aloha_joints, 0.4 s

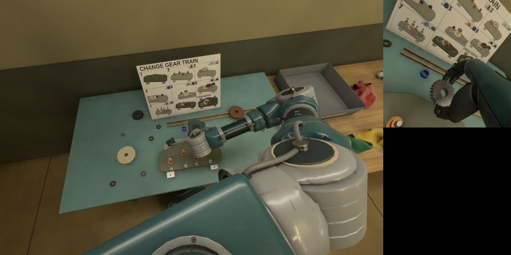R joints 41 53 -97 126 -3 -88 113, 372 -159 956, 9 -2 -100, 92 -39 9, 52, tips 15 12 124, 24 79 125, 6 80 125, -10 42 56, -22 42 51. Torso joints 915. Base. Camera 109 -32 1615, 40 -19 -90, -43 -90 0
[0.718, 0.923, -1.694, 2.198, -0.059, -1.531, 1.979, 0.54, 0.015, 0.012, 0.124, 0.024, 0.079, 0.125, 0.006, 0.080, 0.125, -0.010, 0.042, 0.056, -0.022, 0.042, 0.051, 0.915, 0.000, 0.000, 0.000]

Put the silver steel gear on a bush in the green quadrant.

[0.663, 0.643, -1.765, 2.199, -0.164, -1.766, 1.957, 0.39, 0.017, 0.035, 0.120, 0.023, 0.067, 0.123, 0.006, 0.069, 0.123, -0.010, 0.042, 0.057, -0.021, 0.041, 0.052, 0.915, 0.000, 0.000, 0.000]
